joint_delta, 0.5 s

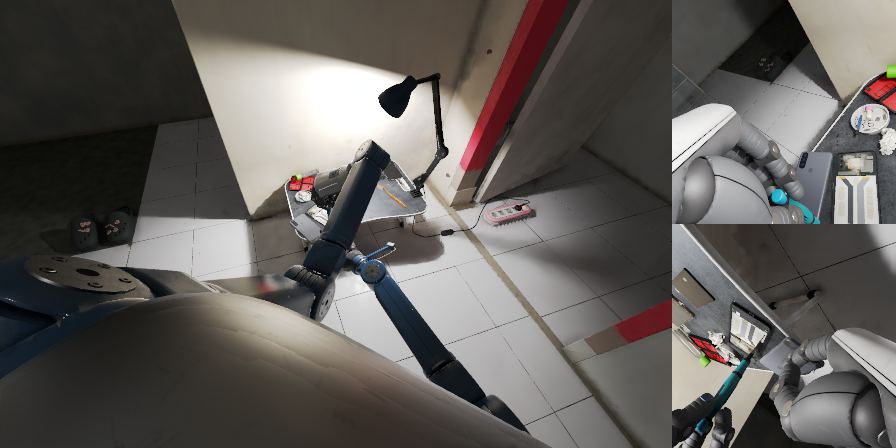R joints 24 -2 -58 67 85 -18 110, 654 373 364, 32 87 38, 13 35 -93, 0, tips 46 111 135, 41 156 173, 7 57 91, -14 54 83, -31 53 78. L joints 31 -3 4 79 -47 -115 91, 740 394 392, 1 5 -100, 36 -93 -4, 4, tips 22 -55 176, 34 -79 178, 8 -81 177, -14 -61 79, -32 -60 72. Torso joints 6. Camera 124 38 1115, 57 31 -76, 47 -88 0

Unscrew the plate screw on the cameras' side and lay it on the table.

R500500500500500500499500t500501500i500500500m500500500r500500500l500500500 L501506491492510497511496t502487496i499504499m500509496r500500500l501500500
